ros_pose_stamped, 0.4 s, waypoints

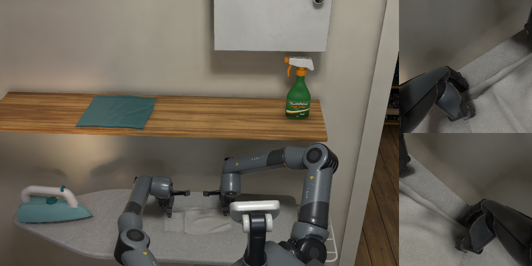R 531 -334 902, 1 -1 -100, 76 -65 1, 47, tips 17 15 124, 26 79 125, 6 79 125, -16 79 121. L 668 -163 901, -1 -1 -100, -82 57 0, 48, tips 17 -15 124, 26 -79 125, 6 -79 125, -15 -79 121. Camera -562 665 2200, 65 -53 -54, -64 -77 -2
right_pose: {position: {x: 0.5306, y: -0.3337, z: 0.9020}, orientation: {x: 0.909, y: 0.416, z: 0.001, w: 0.005}}
right_gripper: {position: 0.0473}
right_thumb: {thumb_x: 0.0169, thumb_y: 0.0151, thumb_z: 0.1239}
right_index: {index_x: 0.0264, index_y: 0.0786, index_z: 0.1250}
right_middle: {middle_x: 0.0056, middle_y: 0.0794, middle_z: 0.1248}
right_ring: {ring_x: -0.0155, ring_y: 0.0794, ring_z: 0.1206}
left_pose: {position: {x: 0.6680, y: -0.1633, z: 0.9013}, orientation: {x: 0.463, y: -0.886, z: 0.001, w: 0.005}}
left_gripper: {position: 0.0475}
left_thumb: {thumb_x: 0.0167, thumb_y: -0.0148, thumb_z: 0.1237}
left_index: {index_x: 0.0265, index_y: -0.0790, index_z: 0.1247}
left_middle: {middle_x: 0.0056, middle_y: -0.0788, middle_z: 0.1245}
left_ring: {ring_x: -0.0154, ring_y: -0.0789, ring_z: 0.1210}

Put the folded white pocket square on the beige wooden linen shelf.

right_pose: {position: {x: 0.5312, y: -0.3339, z: 0.8897}, orientation: {x: 0.909, y: 0.417, z: 0.002, w: 0.005}}
right_gripper: {position: 0.0476}
right_thumb: {thumb_x: 0.0169, thumb_y: 0.0149, thumb_z: 0.1239}
right_index: {index_x: 0.0267, index_y: 0.0787, index_z: 0.1250}
right_middle: {middle_x: 0.0056, middle_y: 0.0795, middle_z: 0.1248}
right_ring: {ring_x: -0.0157, ring_y: 0.0796, ring_z: 0.1206}
left_pose: {position: {x: 0.6681, y: -0.1637, z: 0.8884}, orientation: {x: 0.463, y: -0.886, z: 0.001, w: 0.005}}
left_gripper: {position: 0.0477}
left_thumb: {thumb_x: 0.0168, thumb_y: -0.0153, thumb_z: 0.1237}
left_index: {index_x: 0.0266, index_y: -0.0786, index_z: 0.1247}
left_middle: {middle_x: 0.0056, middle_y: -0.0784, middle_z: 0.1245}
left_ring: {ring_x: -0.0156, ring_y: -0.0789, ring_z: 0.1209}
